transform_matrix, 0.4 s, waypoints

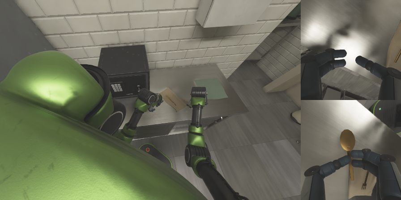R 590 14 953, -5 1 -100, -99 14 5, 0, tips 0 -9 129, 12 8 130, -12 8 131. L 380 221 983, 0 0 -100, 96 -29 0, 18, tips 0 18 129, 12 -17 131, -12 -17 131. Camera 87 42 1670, 41 31 -86, 61 -80 0
right matrix: -0.135 -0.990 -0.050 0.590 -0.991 0.135 0.006 0.014 0.001 0.051 -0.999 0.953; gripper: 0.000; thumb: 0.000 -0.009 0.129; index: 0.012 0.008 0.130; middle: -0.012 0.008 0.131
left matrix: 0.290 0.957 -0.001 0.380 0.957 -0.290 0.003 0.221 0.002 -0.002 -1.000 0.983; gripper: 0.018; thumb: 0.000 0.018 0.129; index: 0.012 -0.017 0.131; middle: -0.012 -0.017 0.131

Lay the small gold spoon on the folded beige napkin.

right matrix: -0.294 -0.954 -0.052 0.595 -0.956 0.294 0.010 0.125 0.006 0.053 -0.999 0.949; thumb: 0.000 -0.005 0.127; index: 0.012 0.005 0.129; middle: -0.012 0.005 0.129
left matrix: 0.290 0.957 -0.001 0.380 0.957 -0.290 0.002 0.221 0.002 -0.001 -1.000 0.983
